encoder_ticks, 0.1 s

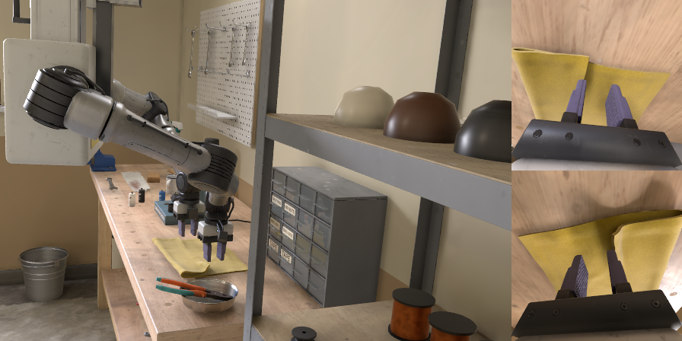R joints 67 -9 -114 70 75 -65 -20, 413 139 43, -2 -1 -100, -96 -29 2, 31. L joints 66 66 -116 111 58 -51 -15, 342 368 43, -1 -1 -100, 96 29 -1, 31. Torso joints 509. Base. Camera 268 -1371 608, 16 97 -19, 99 -15 7
2815,1946,749,2844,2904,1312,1819,31,2799,2800,730,3315,2712,1462,1882,31,509,0,0,2048

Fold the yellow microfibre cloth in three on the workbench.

2829,1929,777,2782,2926,1301,1762,31,2832,2797,750,3280,2773,1447,1821,31,509,0,0,2048
